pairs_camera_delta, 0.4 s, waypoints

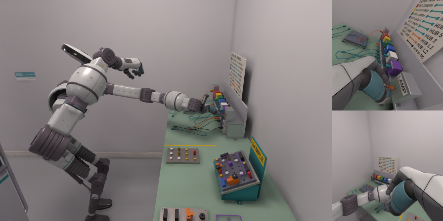R -178 -208 1155, 8 46 88, 93 -36 10, 9, tips 21 37 153, 23 79 155, 9 54 92. L 399 32 1448, 87 49 7, -4 21 -98, 0, tips 23 -44 153, 25 -72 155, 9 -56 79. Base. Camera 786, -4 -92 -40

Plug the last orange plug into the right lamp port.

R: position x=+1 y=+0 z=+0 grip=+1 thumb thumb_x=+0 thumb_y=+0 thumb_z=+0 index index_x=+0 index_y=+1 index_z=+0 middle middle_x=+0 middle_y=+0 middle_z=+0 | L: position x=+4 y=+2 z=-1 rotation rx=+0.0 ry=+0.1 rz=+0.2 grip=+1 thumb thumb_x=+2 thumb_y=-14 thumb_z=-4 index index_x=+2 index_y=+15 index_z=-5 middle middle_x=+0 middle_y=+0 middle_z=+0 | base forward=+0 left=+0 turn_left=+0.0
